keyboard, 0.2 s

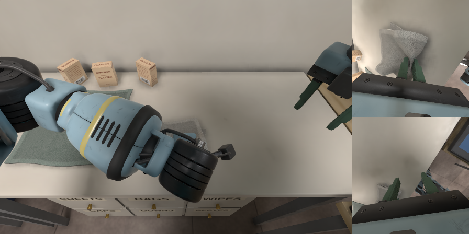R 285 264 220, 0 100 0, 62 0 -78, 56. L 18 425 204, 0 86 51, 0 51 -86, 13. Base. Head 0 52. Camera 1275, 0 78 62, 100 0 0

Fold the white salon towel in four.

L> s1 k2 z16
